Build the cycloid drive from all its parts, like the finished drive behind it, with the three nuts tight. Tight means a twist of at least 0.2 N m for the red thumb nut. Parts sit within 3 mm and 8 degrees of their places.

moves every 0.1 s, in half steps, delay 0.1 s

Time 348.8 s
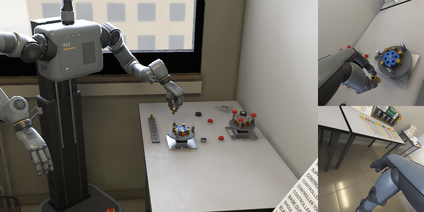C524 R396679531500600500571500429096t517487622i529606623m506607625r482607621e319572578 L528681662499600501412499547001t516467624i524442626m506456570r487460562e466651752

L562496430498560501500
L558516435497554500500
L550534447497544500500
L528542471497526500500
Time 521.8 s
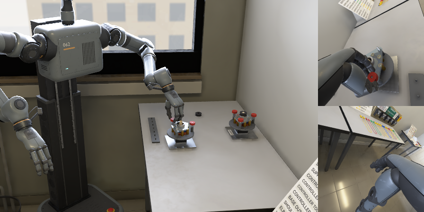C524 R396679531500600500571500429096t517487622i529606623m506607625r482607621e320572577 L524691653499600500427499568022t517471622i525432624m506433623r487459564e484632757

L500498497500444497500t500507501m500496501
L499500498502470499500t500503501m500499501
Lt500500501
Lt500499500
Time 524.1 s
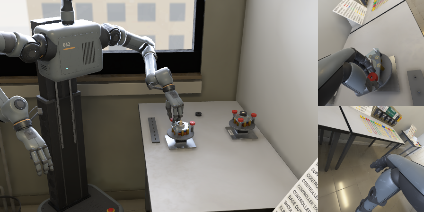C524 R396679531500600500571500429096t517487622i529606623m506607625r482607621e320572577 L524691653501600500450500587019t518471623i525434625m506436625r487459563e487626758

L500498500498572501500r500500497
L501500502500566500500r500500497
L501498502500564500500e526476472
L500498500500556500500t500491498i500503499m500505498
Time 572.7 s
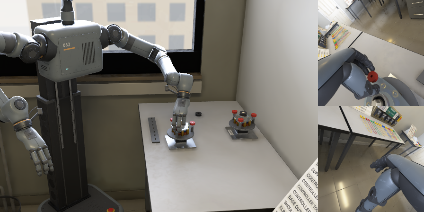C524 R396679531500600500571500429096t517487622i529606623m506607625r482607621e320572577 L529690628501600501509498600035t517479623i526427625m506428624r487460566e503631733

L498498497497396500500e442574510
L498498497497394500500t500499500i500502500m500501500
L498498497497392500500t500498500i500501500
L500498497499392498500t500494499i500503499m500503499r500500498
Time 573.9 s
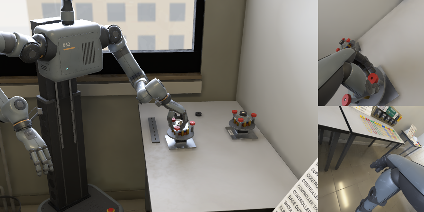C524 R396680531500600500571500429096t517487622i529606623m506607625r482607621e320572577 L529690628500600499400500490026t517477623i525435625m506435624r487460567e479662711

Lm500505500
Lm500505500
Lt500495499i500504499m500501499r500500499
Lt501490499i499506499m500503498r500500497
Lt501487497i499508498m500505497
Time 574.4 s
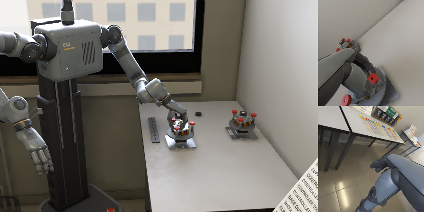C524 R396680531500600500571500429096t517487622i529606623m506607625r482607621e320572577 L529690628501600499400500490022t517476623i525436625m506438625r487460566e479662711

L498500501500508500500t501491498i500506498m500504498r500500497
L500500500501530502500t501490498i499508498m500506498r500500497
L500500500501556502500r500500497
L500500500498580501500t500489498r500500497e527468578
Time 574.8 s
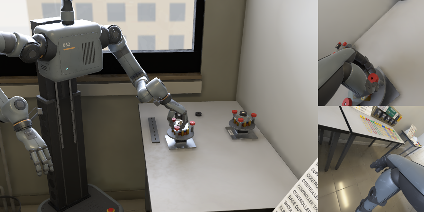C524 R396680531500600500571500429096t517487622i529606623m506607625r482607621e320572577 L529690628500600500400500505020t517474623i525437625m506438624r487460562e480661714

L497500500498596501500r500500497
L496500501498602501500t501488497
L497500500498602501500i499508498m500506498r500499498
L496500501498602501500r500499498
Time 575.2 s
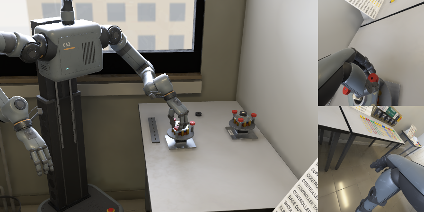C524 R396679531500600500571500429096t517487622i529606623m506607625r482607621e320572577 L528690627499600500427500569019t517473623i525437625m506438624r487460559e486652730

L497500502498602501500
L497500502498600501500
L497500502498600501500i499509497r500499499
L500502503500600503500
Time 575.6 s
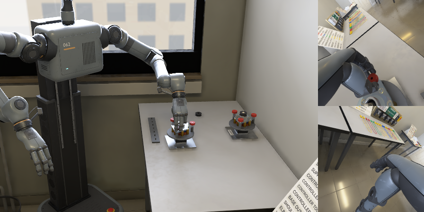C524 R396680531500600500571500429096t517487622i529606623m506607625r482607621e320572577 L528690627500600500494500600019t517473623i525437625m506438625r487459557e498636736

L498500501500602503500
L497500502500604503500
L497500502500604503500
L497500502501604502500
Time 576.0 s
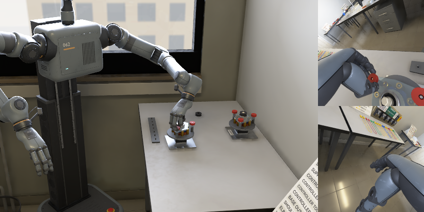C524 R396680531500600500571500429096t517487622i529606623m506607625r482607621e320572577 L528690627499600500564501577019t517474623i525438625m506439625r486458556e506630725

L500500503500604500500
L500500503500602500500
L500498503502598499500
L500498503502582499500
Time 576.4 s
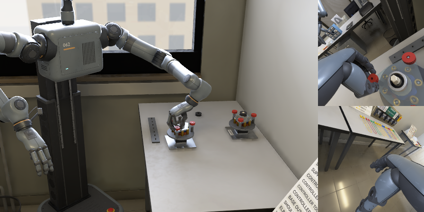C524 R396680531500600500571500429096t517487622i529606623m506607625r482607621e320572577 L528690628499600500599501511019t517474623i525438625m506439624r486458556e509630704

L500500503502560499500t500492499i500505499m500503499e502482453
L500498503502530499500t500498500i500501500m500501500
L501498502500504500500t500501500i500499500m500499500
L500500500500482500500i500498500m500498500
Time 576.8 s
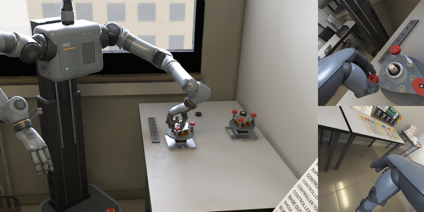C524 R396680531500600500571500429096t517487622i529606623m506607625r482607621e320572577 L528690628499600501597501476021t517476624i525438625m506439625r486458556e510626693

L500500500500458500500t500501500i500498500m500498500
L500500500500428500500t500502500i500497500m500497500
L500500500500404500500t500505500i501492500m500492500r500501502
L501500502500394500500m500492500r500501505e497506601
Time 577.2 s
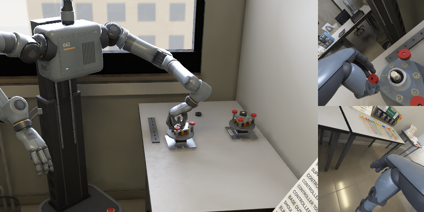C524 R396680531500600500571500429096t517487622i529606623m506607625r482607621e320572577 L528690628499600501599501515027t517478624i525435625m506435625r487458556e510628700

L501498502499394498500t500501500r500502507
L500498500499394498500t500498500r500501506
L499500498499392498500r500500505
L502500499499392498500r500500503
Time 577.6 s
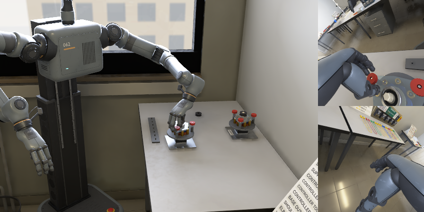C524 R396679531500600500571500429096t517487622i529606623m506607625r482607621e320572577 L528690628500600501560499580035t517480623i526428625m506428625r487460564e508629721

L499498498497394500500e465516572
L496498498497400500500r500500501e456540554
L498498497497402500500
L500498497498398497500
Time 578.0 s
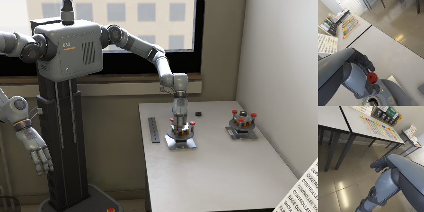C524 R396679531500600500571500429096t517487622i529606623m506607625r482607621e320572577 L528690628499600501488499599034t517479623i526428625m506428625r487460566e501632736

L500498497499394496500t500498500i500502500m500502500
L500498497500394497500t500496499i500503499m500502499
L500498497500394497500t500498500i500501500m500501500
L499500498500392497500
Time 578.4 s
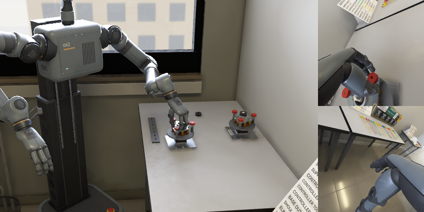C524 R396679531500600500571500429096t517487622i529606623m506607625r482607621e320572577 L528690628498600500422499562030t517476623i526430624m506430624r487460567e490647733

L499498498500396497500t500499500i500502500m500502500
L499498498502416499500t500496500i499506500m500505500
L499498498503440498500m500505500
L500500500503466498500t500497500i499506500m500505500
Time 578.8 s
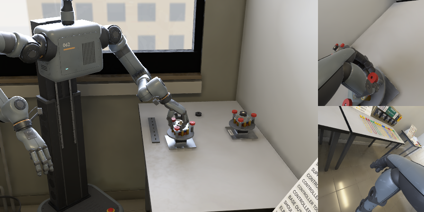C524 R396680531500600500571500429096t517487622i529606623m506607625r482607621e320572577 L528690628499600499400499500024t517474623i525433625m506433625r487460567e482659717

Lt500500501i500500499m500505500
Lt500498500i500503499m500502499
Lt501493498i500505498m500503498r500500498
L500498500500504500500t501491497i499506499r500500497
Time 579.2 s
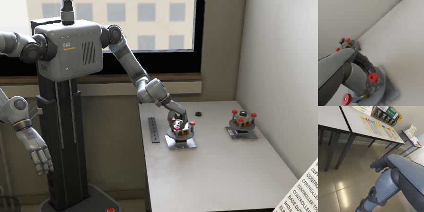C524 R396679531500600500571500429096t517487622i529606623m506607625r482607621e320572577 L528690628500600500401500490022t517473624i525434625m506436625r487460567e481660712

L499498498500522500500r500500497
L497500500500548500500m500503499r500500497e517482548
L498500501498576501500i500506499r500500497
L498500501500594503500r500500497
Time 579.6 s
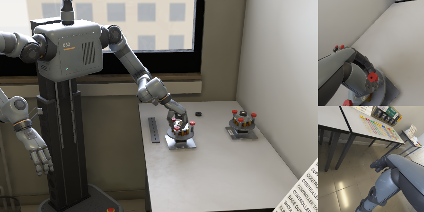C524 R396680531500600500571500429096t517487622i529606623m506607625r482607621e320572577 L528690628500600501401500514020t517472623i525435625m506436624r487460563e483659717

L498500501500602500500t501491498i499507498m500504498r500500497e536442583
L497500502498606501500t501489498
L497500502500606503500r500499497
L497500502498606501500i499508498m500505499
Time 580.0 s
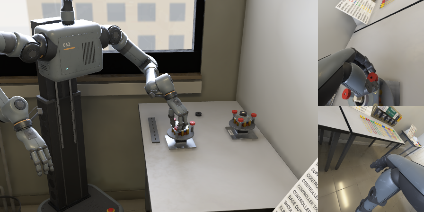C524 R396680531500600500571500429096t517487622i529606623m506607625r482607621e320572577 L528690628500600501438499579020t517471623i525435625m506435624r487460559e490647733

L500500503498602501500
L500500503500598503500r500499499e549434485
L500500503500596503500
L500500503500598503500
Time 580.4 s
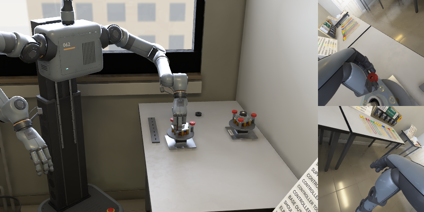C524 R396680531500600500571500429096t517487622i529606623m506607625r482607621e320572577 L528690628501600501508499600020t516471623i525435625m506436624r487458557e501631736

L500500503500602503500
L500500503500604503500
L498500501501606502500
L498500501500606500500
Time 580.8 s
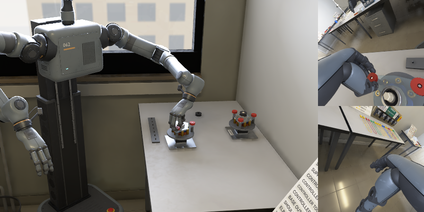C524 R396680531500600500571500429096t517487622i529606623m506607625r482607621e320572577 L528690628500600499574500567019t516472623i525435625m506436625r487458557e508629722

L498500501500606500500
L501500502500606500500
L501498502502592499500
L500498500502574499500t502489497i500505498m500503498r500499500e501482439
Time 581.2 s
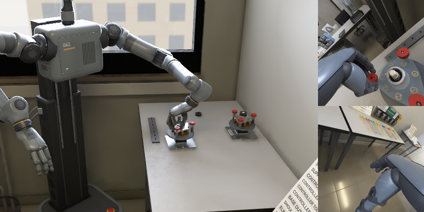C524 R396680531500600500571500429096t517487622i529606623m506607625r482607621e320572577 L528690628499600498600501496020t516472623i525436625m506436624r487458557e510628701

L500498500502546499500t501495499i500502499m500502499
Lt499500500i500499500m500499500r500501500
L500498503502490499500t499501500m500499500r500501500
L500500503500470500500t500502500i500499500m500498500
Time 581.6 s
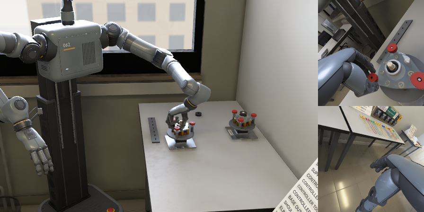C524 R396680531500600500571500429096t517487622i529606623m506607625r482607621e320572577 L528690628499600500595500470022t516474624i525435625m506436624r487458557e510626692

L500500503500444500500t500502500i500498500m500498500
L498500501499414498500t500503500i500496500m500496500e506504576
L500500503500396500500t501505500i501494500m500494500r500501504
L500500503500390500500t501503500r500501505
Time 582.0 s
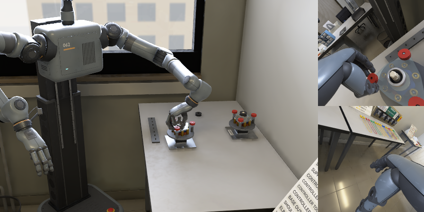C524 R396680531500600500571500429096t517487622i529606623m506607625r482607621e320572577 L528690628500600500598500518028t516477624i525432625m506432624r487458557e511627702

L498500501500390500500r500501505
L499498498500390500500r500501506
L499498498497394500500
L500500500499398498500r500500503
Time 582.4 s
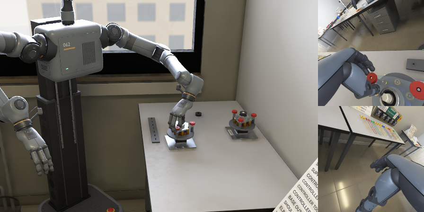C524 R396679531500600500571500429096t517487622i529606623m506607625r482607621e320572577 L528690628500600502555499584034t517479624i526428625m506428624r487460564e508627723

L497500500497400500500e466518564
L495498496497402500500r500500501e448560547
L498498497497400500500
L500498497498396497500e440584504
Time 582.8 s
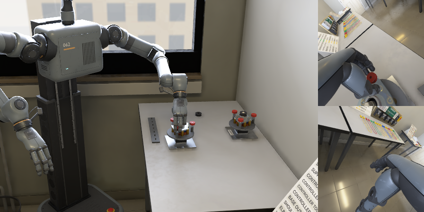C524 R396679531500600500571500429096t517487622i529606623m506607625r482607621e320572577 L528690628499600501485499599035t517479624i526428625m506428624r487460566e501631736

L500500497499392496500t500498500i500501500
L500500497500390497500t500494499i500503499m500502499r500500499
L500498497500390497500t500499500i500501500m500501500r500499500
L500498497500390497500t500495499i500502500m500502500r500500499e462562415
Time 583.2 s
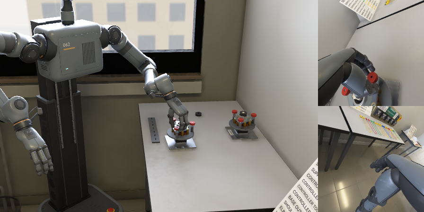C524 R396679531500600500571500429096t517487622i529606623m506607625r482607621e320572577 L528690628499600500419499558030t517476623i526430624m506429624r487460566e489649732

L500500497500398497500t500498500i500502500m500502500r500500501
L500498497502420499500t500497500i500504500m500504500
L499498498502448499500t500498500i500504500m500504500
L500498500503474498500t500497500i500504500m500504500
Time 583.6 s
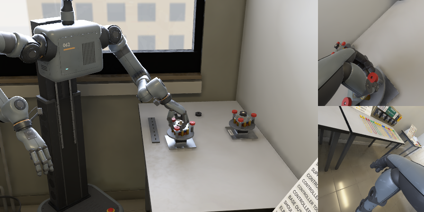C524 R396680531500600500571500429096t517487622i529606623m506607625r482607621e320572577 L528690628499600499400499496025t517474623i525433624m506432624r487460567e482660715

Lt500501500i500502500m500504500
Li500499500m500504500
Lt501498500i500501500m500499500
L497500500500510500500t501492499i500504499m500501499r500500498
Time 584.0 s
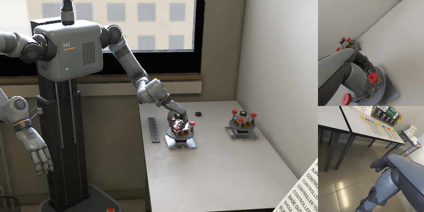C524 R396679531500600500571500429096t517487622i529606623m506607625r482607621e320572577 L528690628500600500401500489024t517475623i525433625m506436625r487460567e481661711

L497500500500530500500m500502499r500500497
L500500500498556501500i500505499m500504499r500500497e520478558
L501500502498582501500t500493498r500500497
L500500503500598500500t500492498i500506499r500500497
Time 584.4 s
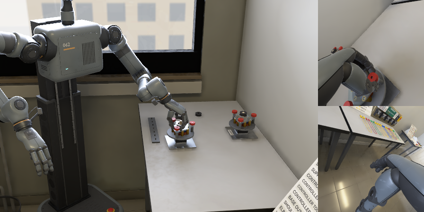C524 R396680531500600500571500429096t517487622i529606623m506607625r482607621e320572577 L528690628500600500402499519021t517472623i525434625m506435624r487460564e483658718

L500500503500604500500t501491497m500504498r500500497e538438582
L498500501498606501500t501490497i499507498r500500497
L498500501498606501500t501490497m500505498r500500497
L498500501498604501500
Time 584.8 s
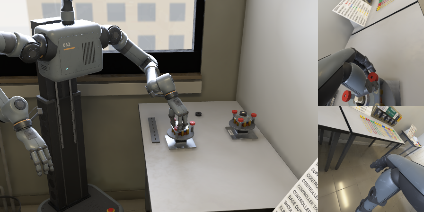C524 R396680531500600500571500429096t517487622i529606623m506607625r482607621e320572577 L528690628501600501443500582020t517471623i525434625m506435624r487460560e491646734

L500500503498600501500r500499498
L500500503500596503500
L501500502501594502500
L501500502500596503500t501490498r500499499
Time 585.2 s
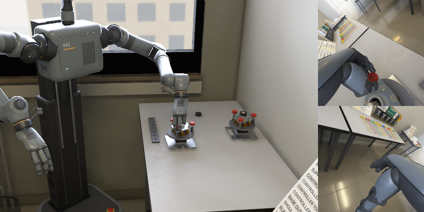C524 R396680531500600500571500429096t517487622i529606623m506607625r482607621e320572577 L528690628501600500513500599020t517471623i525434625m506435624r487459558e502629736

L498500501500600503500
L498498501501604502500
L498500501500606500500
L500500500500606500500
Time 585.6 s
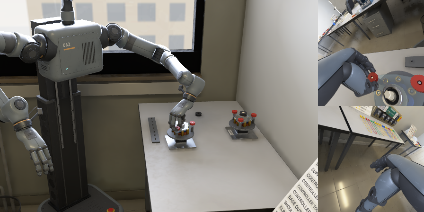C524 R396680531500600500571500429096t517487622i529606623m506607625r482607621e320572577 L528690628501600499577500564020t516471623i525434625m506435624r487458557e508628721

L498498501500606500500
L498498501502604499500
L501500502502588499500
L501498502502568499500t501491498i500505499m500503499
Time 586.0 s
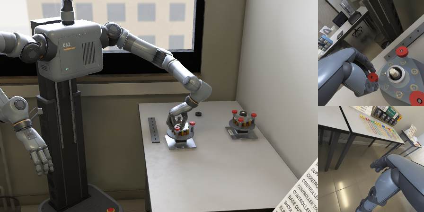C524 R396680531500600500571500429096t517487622i529606623m506607625r482607621e320572577 L528690628500600498600500493020t516472623i525435624m506436624r487458557e510628700

L500498503502540499500t500497499i500502499m500501499
L500500503502512499500t500501500i500499500m500499500
L501500502502486499500t500501500
L501498502500466500500t500501500i500498500m500498500
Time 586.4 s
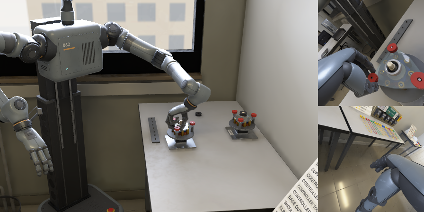C524 R396680531500600500571500429096t517487622i529606623m506607625r482607621e320572577 L528690628500600499595500470023t516474623i525434624m506435624r487458557e510627692

L500500503500436500500t500502500i500497500m500498500
L498500501500408500500t500504500i500495500m500495500r500500501e504508580
L498500501500396500500m500495500r500501505
L500498503498392501500t501503500r500502506
